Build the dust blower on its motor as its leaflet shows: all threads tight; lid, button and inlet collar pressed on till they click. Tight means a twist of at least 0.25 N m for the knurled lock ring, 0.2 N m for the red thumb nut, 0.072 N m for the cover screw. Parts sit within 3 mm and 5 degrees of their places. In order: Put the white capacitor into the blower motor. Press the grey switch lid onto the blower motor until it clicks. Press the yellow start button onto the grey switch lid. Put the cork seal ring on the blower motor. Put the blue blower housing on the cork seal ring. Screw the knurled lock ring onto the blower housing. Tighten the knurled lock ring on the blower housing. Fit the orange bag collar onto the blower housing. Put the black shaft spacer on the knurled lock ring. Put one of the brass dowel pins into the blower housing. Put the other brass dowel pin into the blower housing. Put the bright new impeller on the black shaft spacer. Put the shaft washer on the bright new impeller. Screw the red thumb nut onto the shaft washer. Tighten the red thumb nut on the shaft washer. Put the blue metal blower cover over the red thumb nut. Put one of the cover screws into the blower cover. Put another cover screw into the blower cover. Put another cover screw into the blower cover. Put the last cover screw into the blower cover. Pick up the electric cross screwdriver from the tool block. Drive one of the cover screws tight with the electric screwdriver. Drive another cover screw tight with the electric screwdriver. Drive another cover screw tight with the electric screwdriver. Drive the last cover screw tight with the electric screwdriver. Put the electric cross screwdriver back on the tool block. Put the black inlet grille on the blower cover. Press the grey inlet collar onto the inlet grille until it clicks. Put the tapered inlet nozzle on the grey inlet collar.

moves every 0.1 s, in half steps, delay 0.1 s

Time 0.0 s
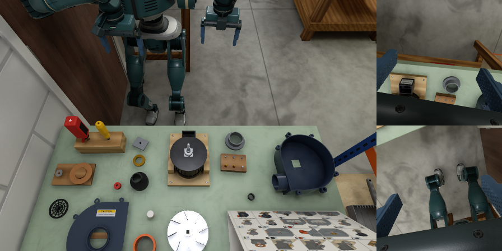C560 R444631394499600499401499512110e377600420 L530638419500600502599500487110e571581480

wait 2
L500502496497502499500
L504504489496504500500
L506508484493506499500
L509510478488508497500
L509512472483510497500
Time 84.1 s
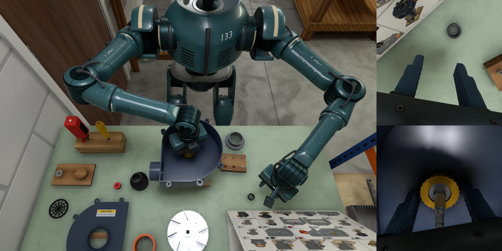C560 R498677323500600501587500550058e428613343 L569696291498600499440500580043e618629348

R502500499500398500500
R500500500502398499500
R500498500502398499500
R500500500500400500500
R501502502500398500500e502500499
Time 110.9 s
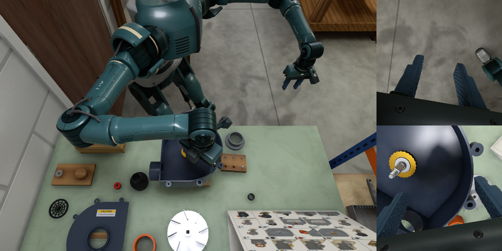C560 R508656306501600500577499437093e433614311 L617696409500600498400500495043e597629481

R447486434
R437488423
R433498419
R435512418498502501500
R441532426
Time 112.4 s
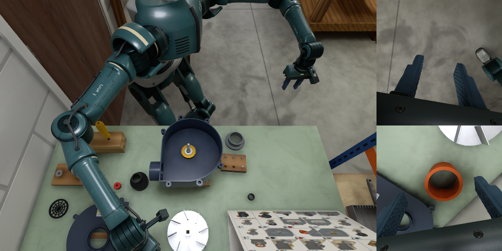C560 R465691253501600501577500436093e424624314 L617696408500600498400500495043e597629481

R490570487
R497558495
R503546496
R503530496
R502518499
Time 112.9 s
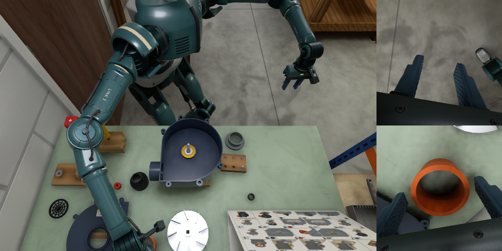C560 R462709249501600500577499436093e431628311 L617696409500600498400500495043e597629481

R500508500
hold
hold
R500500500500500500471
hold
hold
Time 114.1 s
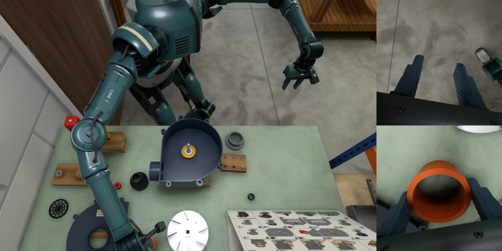C560 R463711249501600500576499436074e432629311 L617696408500600498400500495043e597629481

R500496500 L498506481500524500500
R500492500 L498508472500534500500
R502484504499498498500 L498514463500546500500
R508476507496494495500 L498516454500556500500
R517466512491486491500 L497516451500560500500
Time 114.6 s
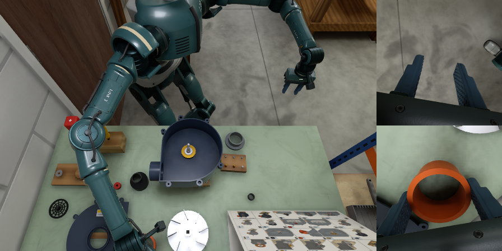C560 R463709249502600499577498436074e431628311 L616699402499600498403500522043e597631474

R524458518489480485500 L497516451500558500500
R532448525484474481500 L496518458500550500500
R540440532480470476500 L495518467499540498500
R543436535479470474500 L497518479499528498500
R543438535480468476500 L499518487500516500500
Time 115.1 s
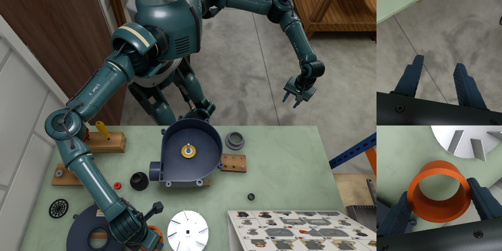C560 R470697255518598488586478455074e415626318 L615703391499600499425500567043e595634462

R545438534478468477500 L499514494
R545436534478468477500e462514531 L499508498
R546432531479468474500e467518529
R545432530479468474500
R542434533480468476500
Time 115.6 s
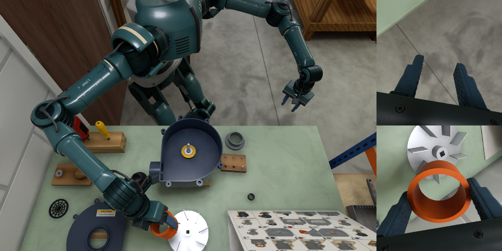C560 R482679264545587477587452489074e403629327 L615706389498600499430500572043e594636459

R539436537481468478500
R538438538480468476500
R538438538479468474500
R538440539480468476500e487518515
R539444541478468477500e494520510
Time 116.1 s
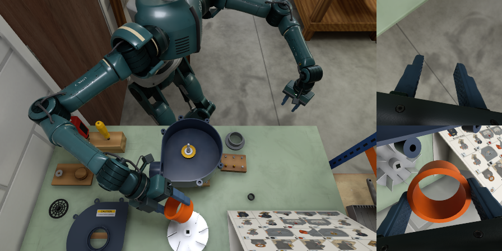C560 R493661274569569479572436526074e398632332 L615706389499600499430500572043e594636459

R539452541478468477500
R539460541480468476500
R540470543480468476500
R538476544479468474500
R536484543479468474500
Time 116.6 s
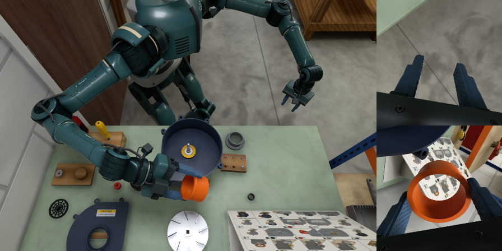C560 R504649285587548491544431558074e397635334 L615706389499600499430500572043e594636459

R535488541478470477500e507522497
R535490541478470477500
R534490539478468477500
R535490541478468477500
R536492543478468477500e520488477
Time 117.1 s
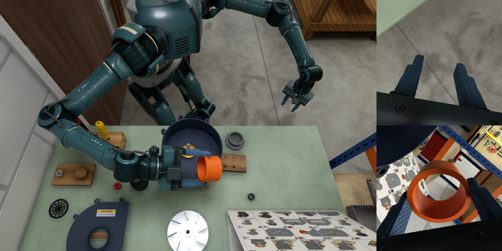C560 R515646297596526514504441581074e401640331 L615706389499600499430500572043e594636459

R534494544478468477500e521474475
R531496543478468477500e525470473
R532496545480468476500e533460467
R532496545479468474500e540452463 L500502500500502500500
R532498545477470475500
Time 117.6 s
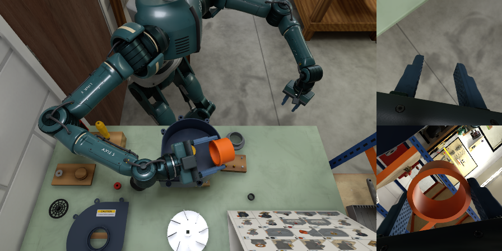C560 R523644308592511537471459586074e407633324 L615706389499600499430500572043e594636459

R530496545477470475500
R533496546477468475500e561464465 Le499500498
R533498542478468477500e560478467
R529504537482472480500e556492474
R523504529486480484500
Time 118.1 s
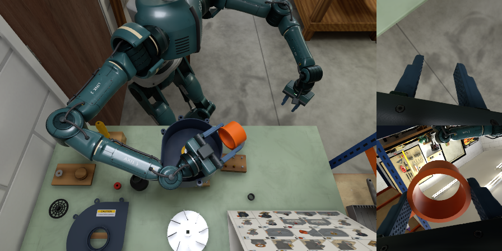C560 R533644320579502562439487578074e422622315 L615707390499600499431500572043e594636459

R515508522490486489500
R509510514494490492500
R503510505
R499506503
R498502501
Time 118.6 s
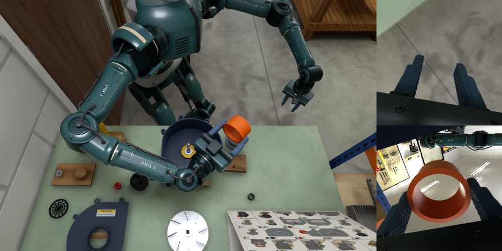C560 R537646325570500571429500570074e430622311 L615707389499600499431500572043e594636459

hold
hold
hold
B501501496
B503502484
B505503468
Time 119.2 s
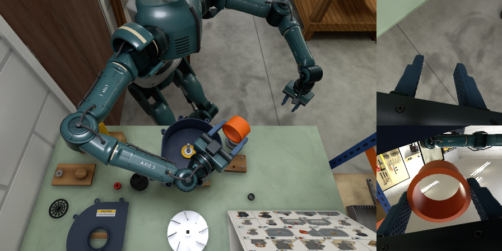C560 R536646325571500571429500571074e430622312 L615706389499600499431500572043e594636459

B507504454
B509505443
B511506436
B512507433
B511506436
